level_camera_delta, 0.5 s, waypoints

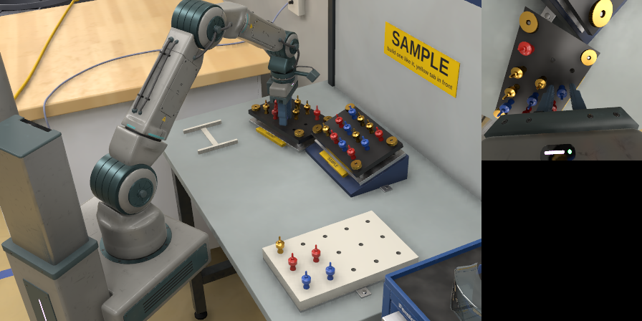R 58 917 1589, 0 100 0, -36 0 -93, 29. Base. Camera 1782, -4 55 83, 100 7 0

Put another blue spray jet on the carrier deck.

R517420444500500500500 B500500500
